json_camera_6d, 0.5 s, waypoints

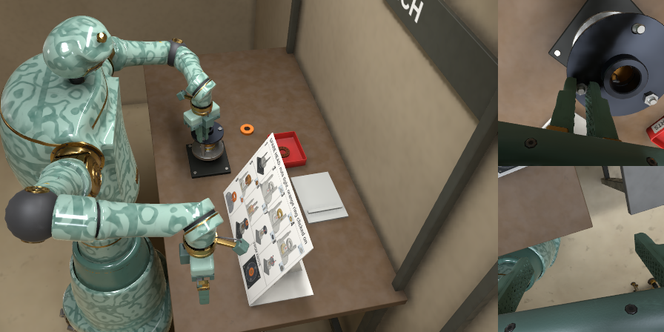R -104 244 1082, -4 67 74, 13 74 -66, 110. L -154 -97 1602, -5 67 74, 78 -44 45, 12. Base. Camera 1290, 5 -67 -74
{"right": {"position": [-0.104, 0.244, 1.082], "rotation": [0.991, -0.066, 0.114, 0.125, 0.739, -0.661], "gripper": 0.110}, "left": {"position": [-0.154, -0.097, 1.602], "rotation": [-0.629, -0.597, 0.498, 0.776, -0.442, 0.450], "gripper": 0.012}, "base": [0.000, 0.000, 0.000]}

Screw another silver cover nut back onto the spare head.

{"right": {"position": [-0.104, 0.244, 1.082], "rotation": [0.991, -0.066, 0.114, 0.125, 0.739, -0.661], "gripper": 0.110}, "left": {"position": [-0.154, -0.097, 1.602], "rotation": [-0.614, -0.606, 0.506, 0.788, -0.431, 0.439], "gripper": 0.027}, "base": [0.000, 0.000, 0.000]}
